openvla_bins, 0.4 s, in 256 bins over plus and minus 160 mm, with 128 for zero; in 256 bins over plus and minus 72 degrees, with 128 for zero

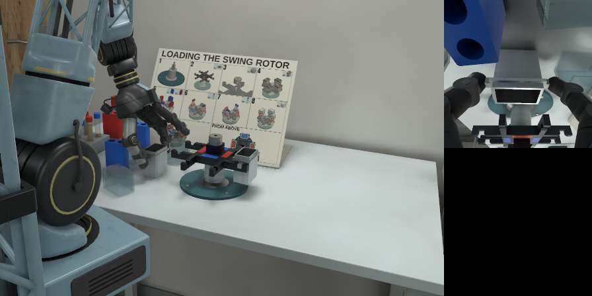R -171 9 1232, 32 92 21, 42 -34 84, 80, tips 0 -54 176, 30 120 161, 0 49 178, -30 121 160. Base. Camera 514, 3 -93 -36

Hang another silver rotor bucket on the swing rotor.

128 126 127 128 128 128 107 128 130 127 128 120 133 128 127 128 128 121 133 128 128 128
